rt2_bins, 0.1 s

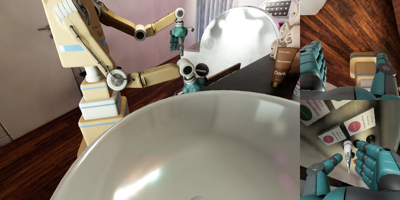R 647 -315 599, 39 9 -92, -11 99 5, 40, tips 0 -37 180, 43 29 184, 14 29 184, -14 29 184, -43 29 184. L 652 242 776, -5 0 -100, 0 -100 0, 156, tips 0 97 180, 43 -93 183, 14 -93 183, -14 -93 183, -43 -93 183. Camera 338 -1090 1125, 2 86 -50, 99 -9 -11

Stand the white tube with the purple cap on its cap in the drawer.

0 128 128 128 128 128 128 183 128 129 128 128 128 128 128 128 128 128 128 128 128 128 128 128 128 128 128 128 128 0 128 128 128 128 128 128 128 128 128 128 128 128 128 128 128
